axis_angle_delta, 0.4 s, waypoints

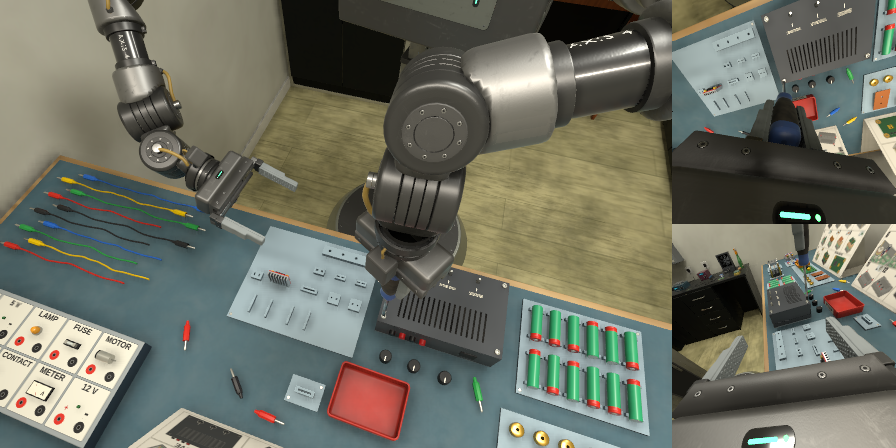R 513 -86 164, -11 96 -26, 99 11 0, 110. L 556 154 224, 0 0 -100, 31 95 0, 29. Base. Camera 777 200 719, -45 -28 -85, -50 86 -2

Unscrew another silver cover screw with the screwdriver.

right position: 0.0 0.0 0.0; rotation: 0.93 -0.34 0.13 0.7
left position: 0.0 0.0 0.1; rotation: 0.00 0.00 -1.00 30.7; gripper: 0.0
base: 0.0 0.0 0.0
